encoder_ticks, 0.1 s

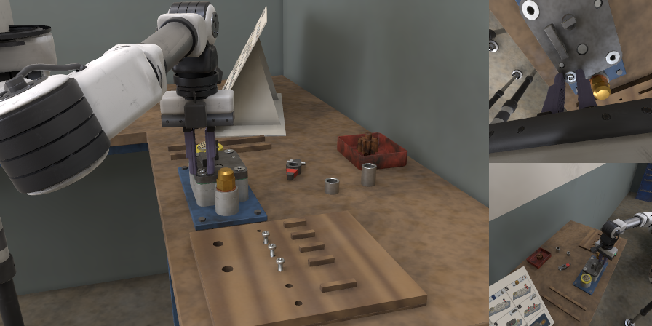R joints 81 95 -70 144 -71 97 -10, 509 -41 78, 0 0 -100, 96 -26 0, 18. Torso joints 479. Base. Camera 400 -822 383, 21 91 -36, 97 -24 -3
2972,3134,1249,3684,1243,3153,1934,18,479,0,0,2048

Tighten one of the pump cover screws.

2971,3129,1246,3686,1237,3155,1628,18,481,0,0,2048
